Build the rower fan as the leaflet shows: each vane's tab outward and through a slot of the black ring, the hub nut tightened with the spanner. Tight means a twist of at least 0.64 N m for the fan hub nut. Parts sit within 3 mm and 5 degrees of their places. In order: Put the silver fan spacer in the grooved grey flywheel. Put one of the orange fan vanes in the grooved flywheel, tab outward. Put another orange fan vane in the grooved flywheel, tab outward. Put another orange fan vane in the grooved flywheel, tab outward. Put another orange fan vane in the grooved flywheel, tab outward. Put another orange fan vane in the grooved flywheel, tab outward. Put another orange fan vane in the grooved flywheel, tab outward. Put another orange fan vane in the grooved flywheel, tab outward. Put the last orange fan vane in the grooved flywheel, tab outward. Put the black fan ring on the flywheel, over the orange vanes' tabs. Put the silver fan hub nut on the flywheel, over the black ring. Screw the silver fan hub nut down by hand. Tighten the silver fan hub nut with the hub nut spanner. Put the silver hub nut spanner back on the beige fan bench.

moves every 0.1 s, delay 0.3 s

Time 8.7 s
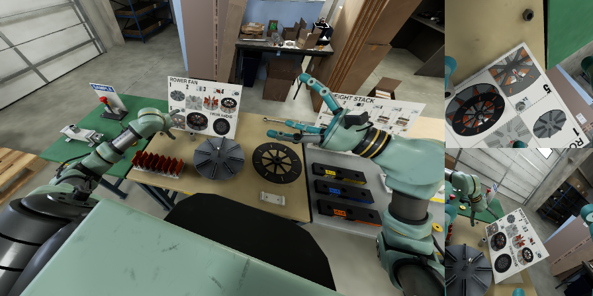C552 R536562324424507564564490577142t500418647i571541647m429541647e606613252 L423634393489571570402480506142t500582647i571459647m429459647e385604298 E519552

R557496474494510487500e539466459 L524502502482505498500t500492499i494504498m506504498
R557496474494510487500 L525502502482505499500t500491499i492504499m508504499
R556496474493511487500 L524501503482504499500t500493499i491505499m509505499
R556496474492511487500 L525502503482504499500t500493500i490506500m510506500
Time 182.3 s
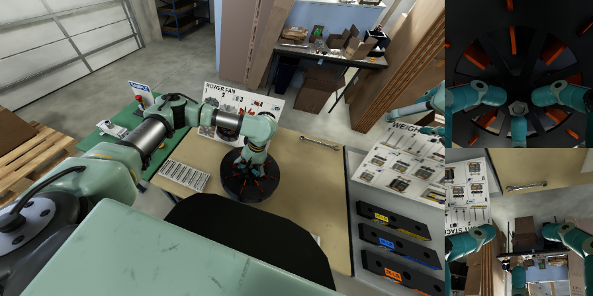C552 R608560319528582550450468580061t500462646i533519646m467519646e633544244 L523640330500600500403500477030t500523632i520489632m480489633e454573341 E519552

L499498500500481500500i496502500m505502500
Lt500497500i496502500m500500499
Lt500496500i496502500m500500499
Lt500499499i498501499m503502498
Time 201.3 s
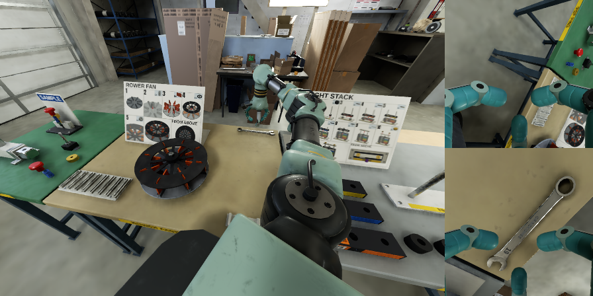C540 R542606427502600501511499599045t500468633i525515633m475515633e560555359 L350564236468582548428446543030t500523632i520488632m480489633e375556151 E446540

Rt500501499i499500500m501499500
Rt500501500i503502502m497502502
Rm498501501
hold
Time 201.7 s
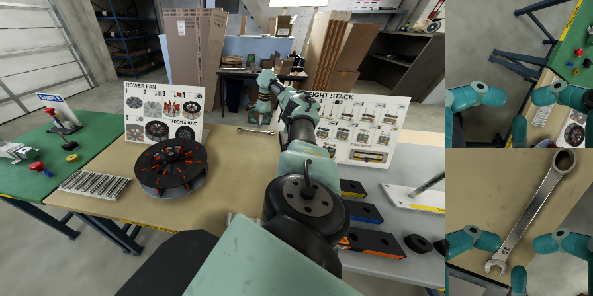C540 R546612430500600500520500598039t500470633i523513631m477513632e557556360 L350564236468582548428446543030t500523632i520488632m480489633e375556151 E446540

hold
hold
R499497498
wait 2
R499498498
hold
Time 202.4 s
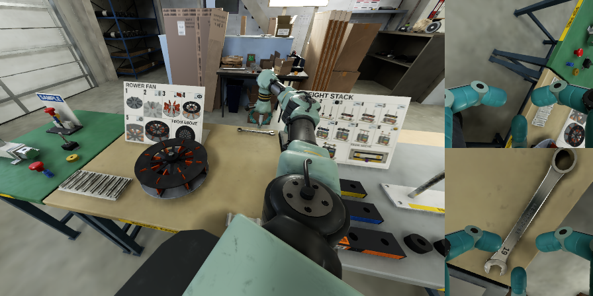C540 R546612430500600500520500598041t500471633i524514633m475514633e558556360 L350564236468582548428446543030t500523632i520488632m480489633e375556151 E446540

hold
hold
R500509500499500500500
R499519501499499500500
R499527502
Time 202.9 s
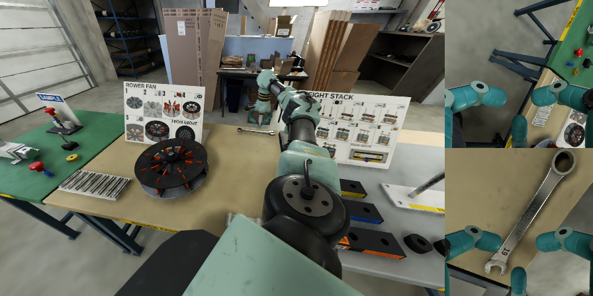C540 R545611430500600500520500598041t500471633i524514633m475514633e558556360 L350564236468582548428446543030t500523632i520488632m480489633e375556151 E446540

R499525502
R500520501500499500500
R500513500
hold
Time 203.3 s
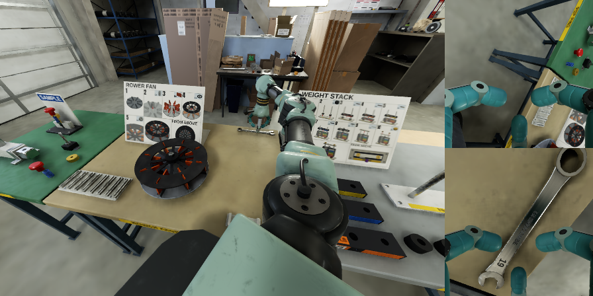C540 R545619430500600499519501598041t500471633i524514633m475514633e555558361 L350564236468582548428446543030t500523632i520488632m480489633e375556151 E446540

R500501498
hold
Rt500505500i496498500m504498500
Rt500506500i495497500m505498500
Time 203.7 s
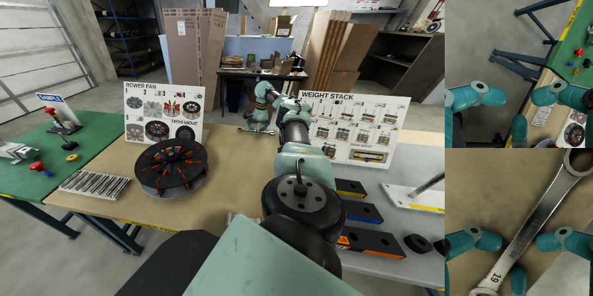C540 R545624431500600499518501598041t500471633i524514633m475514633e553561361 L350564236468582548428446543030t500523632i520488632m480489633e375556151 E446540

Rm505498500
Rt500503500i495497500m505497500
Rt500503500i495497500m504497500
Ri495497500m504497500
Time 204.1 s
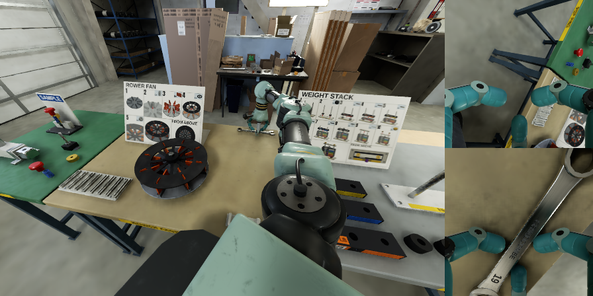C540 R545624431500600499518501598033t500476633i521512633m478513633e554561361 L350564236468582548428446543030t500523632i520488632m480489633e375556151 E446540

Rt500503500i495497500m505497500
Rt500499500i495497500m505497500
Ri495497499m505497499
Ri495496499m505496499
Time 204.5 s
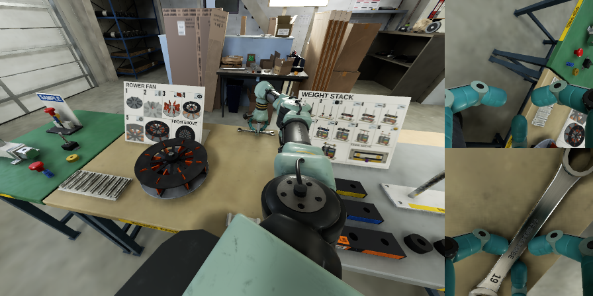C540 R545624431500600499518501598024t500479633i516510633m483510633e554561361 L350564236468582548428446543030t500523632i520488632m480489633e375556151 E446540

Ri495496499m505497499
Ri495496499m504497499
Ri495496499m504497499
Ri495496499m504497500
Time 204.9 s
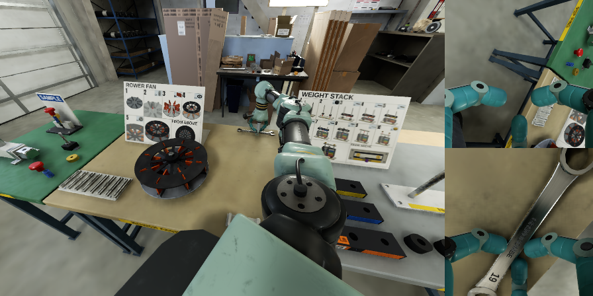C540 R545624431500600499518501598018t500477633i512508633m488508633e554561361 L350564236468582548428446543030t500523632i520488632m480489633e375556151 E446540

Ri495496499m504497500
Rm504497500
R500499499m504496500
Rt500506498i497497497m502497497
